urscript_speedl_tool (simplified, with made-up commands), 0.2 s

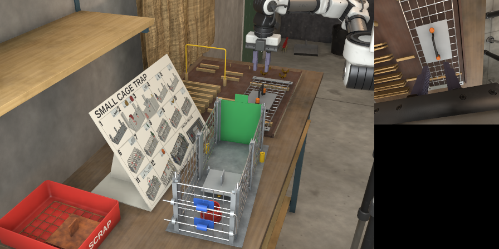R 250 567 1344, 0 100 -1, 92 0 -39, 30. Base. Camera 732, -1 51 86, 100 2 0

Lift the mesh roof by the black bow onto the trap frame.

speedl(in_tool([0.086, -0.005, 0.145, 0.00, 0.00, 0.00]), a=5)
rq_move(186)
set_base([0.000, 0.000, 0.00])
